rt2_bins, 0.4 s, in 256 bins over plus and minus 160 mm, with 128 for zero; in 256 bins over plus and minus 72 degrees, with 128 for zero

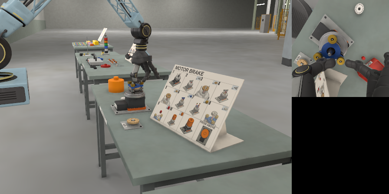R 742 175 151, 0 -1 -100, 85 52 0, 25, tips 0 -25 157, 30 124 157, 0 23 160, -30 125 157. Base. Camera 186 -1097 472, 40 87 -28, 91 -42 0

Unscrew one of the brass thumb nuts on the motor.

0 128 128 129 128 128 128 230 128 132 128 128 128 128 128 124 128 128 128 128 128 128 128
